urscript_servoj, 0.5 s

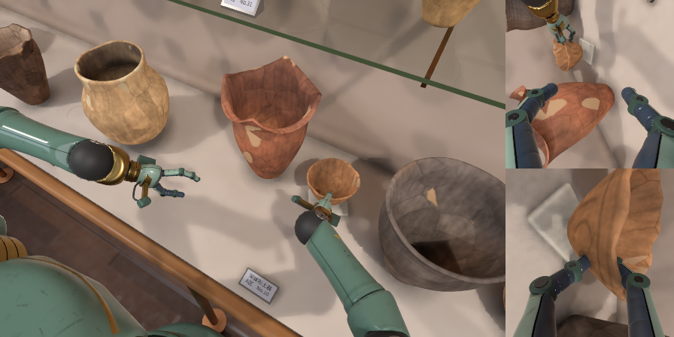R joints 90 50 -103 101 28 -46 81, 547 -175 763, 76 8 -64, 65 -1 76, 0, tips 0 -3 95, 0 7 96. L joints 117 65 -106 145 -120 39 -136, 358 52 902, 48 -64 -60, -36 48 -80, 51, tips 0 31 96, 0 -30 97. Torso joints 235. Camera 142 -245 1434, 48 32 -81, 52 -85 -3
servoj([1.5733, 0.8807, -1.8062, 1.7633, 0.4833, -0.7950, 1.4190]) # right
rq_move(255) # right
set_thumb([0.000, -0.003, 0.095]) # right
set_index([0.000, 0.007, 0.096]) # right
servoj([2.0342, 1.1268, -1.8507, 2.5237, -2.0907, 0.6761, -2.3816]) # left
rq_move(99) # left
set_thumb([0.000, 0.031, 0.096]) # left
set_index([0.000, -0.030, 0.097]) # left
set_torso([0.235])

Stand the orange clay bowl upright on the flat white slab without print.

servoj([1.5657, 0.8736, -1.8082, 1.7503, 0.4694, -0.7853, 1.4276]) # right
set_thumb([0.000, 0.017, 0.081]) # right
set_index([0.000, -0.026, 0.065]) # right
servoj([2.0356, 1.1271, -1.8502, 2.5239, -2.0886, 0.6762, -2.3824]) # left
rq_move(97) # left
set_index([0.000, -0.031, 0.097]) # left
